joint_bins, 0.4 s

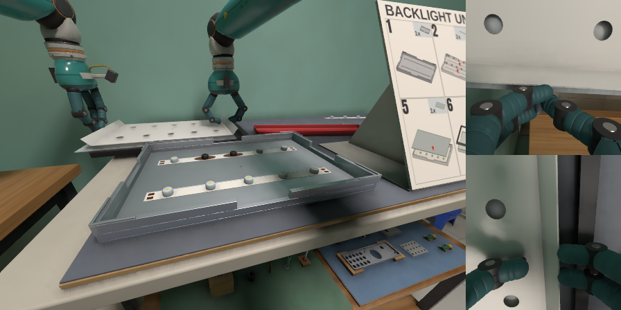R joints 115 29 -105 37 -62 78 -61, 665 -118 856, -2 -1 -100, -1 -100 1, 24, tips 0 -21 130, 12 20 130, -12 20 130. L joints 105 44 -78 46 -85 87 -155, 665 228 872, -1 0 -100, -100 0 1, 0, tips 0 6 144, 12 1 144, -12 -13 146. Torso joints 418. Base. Head -14 26. Camera 190 -23 980, 87 -22 -44, -25 -97 0

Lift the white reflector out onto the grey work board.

126 127 129 126 128 127 127 44 128 128 128 128 128 128 128 128 128 127 127 128 128 127 126 129 1 128 128 128 128 128 128 128 128 128 128 128 128 128 128 128
